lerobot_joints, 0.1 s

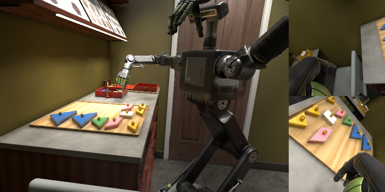R joints 82 102 -84 107 120 -61 -65, 353 -447 962, 13 -8 -99, 51 86 0, 14, tips 15 27 124, 15 67 126, 6 44 74, -10 40 66, -21 39 59. L joints 7 130 38 113 122 -78 43, 341 253 1276, 0 0 -100, -100 0 0, 96, tips 15 12 123, 21 -106 124, 4 -106 125, -13 -107 122, -28 -104 102. Torso joints 402. Base. Camera 705 789 1196, -38 -90 -22, -93 38 4
{"right_j1.pos": 81.7, "right_j2.pos": 102.1, "right_j3.pos": -83.7, "right_j4.pos": 106.9, "right_j5.pos": 119.5, "right_j6.pos": -61.3, "right_j7.pos": -65.5, "right_grip.pos": 14, "right_thumb_x.pos": 14.8, "right_thumb_y.pos": 26.7, "right_thumb_z.pos": 124.3, "right_index_x.pos": 15.4, "right_index_y.pos": 67.2, "right_index_z.pos": 125.6, "right_middle_x.pos": 5.8, "right_middle_y.pos": 43.5, "right_middle_z.pos": 74.0, "right_ring_x.pos": -9.6, "right_ring_y.pos": 40.4, "right_ring_z.pos": 66.3, "right_little_x.pos": -20.9, "right_little_y.pos": 38.8, "right_little_z.pos": 59.2, "left_j1.pos": 7.1, "left_j2.pos": 130.4, "left_j3.pos": 38.1, "left_j4.pos": 112.8, "left_j5.pos": 122.4, "left_j6.pos": -78.3, "left_j7.pos": 42.8, "left_grip.pos": 100, "left_thumb_x.pos": 15.0, "left_thumb_y.pos": 12.0, "left_thumb_z.pos": 123.1, "left_index_x.pos": 21.1, "left_index_y.pos": -105.7, "left_index_z.pos": 124.2, "left_middle_x.pos": 4.0, "left_middle_y.pos": -106.2, "left_middle_z.pos": 125.3, "left_ring_x.pos": -12.6, "left_ring_y.pos": -106.9, "left_ring_z.pos": 121.5, "left_little_x.pos": -28.2, "left_little_y.pos": -104.4, "left_little_z.pos": 102.2, "t1.pos": 402.2, "forward.pos": 0.0, "left.pos": 0.0, "turn_left.pos": 0.0}

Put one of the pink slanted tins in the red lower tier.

{"right_j1.pos": 80.1, "right_j2.pos": 101.6, "right_j3.pos": -82.5, "right_j4.pos": 116.6, "right_j5.pos": 113.3, "right_j6.pos": -54.4, "right_j7.pos": -55.9, "right_grip.pos": 14, "right_thumb_x.pos": 15.0, "right_thumb_y.pos": 27.2, "right_thumb_z.pos": 124.3, "right_index_x.pos": 15.2, "right_index_y.pos": 66.9, "right_index_z.pos": 125.5, "right_middle_x.pos": 5.7, "right_middle_y.pos": 43.7, "right_middle_z.pos": 74.3, "right_ring_x.pos": -9.7, "right_ring_y.pos": 40.1, "right_ring_z.pos": 65.8, "right_little_x.pos": -20.8, "right_little_y.pos": 38.8, "right_little_z.pos": 58.3, "left_j1.pos": 7.1, "left_j2.pos": 130.3, "left_j3.pos": 38.1, "left_j4.pos": 112.8, "left_j5.pos": 122.3, "left_j6.pos": -78.2, "left_j7.pos": 42.8, "left_grip.pos": 100, "left_thumb_x.pos": 15.0, "left_thumb_y.pos": 12.0, "left_thumb_z.pos": 123.1, "left_index_x.pos": 21.1, "left_index_y.pos": -105.7, "left_index_z.pos": 124.2, "left_middle_x.pos": 4.0, "left_middle_y.pos": -106.2, "left_middle_z.pos": 125.3, "left_ring_x.pos": -12.6, "left_ring_y.pos": -106.9, "left_ring_z.pos": 121.5, "left_little_x.pos": -28.2, "left_little_y.pos": -104.4, "left_little_z.pos": 102.2, "t1.pos": 402.3, "forward.pos": 0.0, "left.pos": 0.0, "turn_left.pos": 0.0}
